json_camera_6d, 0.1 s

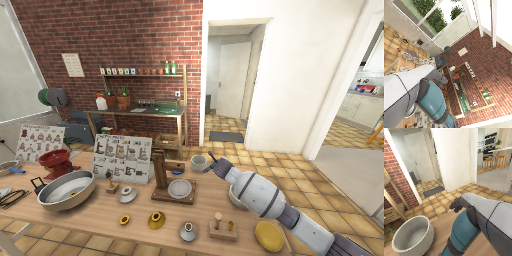R 147 257 868, -41 48 78, 79 -24 56, 119, tips 21 -21 148, 30 136 149, 6 137 151. L -563 -150 207, 43 -26 87, 89 -2 -45, 119, tips 21 13 152, 30 -130 154, 6 -130 154. Base. Camera 673, 0 -91 -41
{"right": {"position": [0.147, 0.257, 0.868], "rotation": [-0.456, -0.845, 0.278, 0.792, -0.244, 0.559], "gripper": 0.119, "thumb": [0.021, -0.021, 0.148], "index": [0.030, 0.136, 0.149], "middle": [0.006, 0.137, 0.151]}, "left": {"position": [-0.563, -0.150, 0.207], "rotation": [-0.132, -0.967, -0.219, 0.894, -0.021, -0.447], "gripper": 0.119, "thumb": [0.021, 0.013, 0.152], "index": [0.030, -0.130, 0.154], "middle": [0.006, -0.130, 0.154]}, "base": [0.000, 0.000, 0.000]}

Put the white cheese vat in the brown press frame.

{"right": {"position": [0.121, 0.254, 0.889], "rotation": [-0.439, -0.852, 0.285, 0.808, -0.236, 0.539], "gripper": 0.119, "thumb": [0.022, -0.021, 0.148], "index": [0.030, 0.136, 0.149], "middle": [0.006, 0.137, 0.151]}, "left": {"position": [-0.562, -0.151, 0.207], "rotation": [-0.132, -0.966, -0.221, 0.894, -0.020, -0.448], "gripper": 0.119, "thumb": [0.021, 0.013, 0.152], "index": [0.030, -0.130, 0.154], "middle": [0.006, -0.130, 0.154]}, "base": [0.000, 0.000, 0.000]}
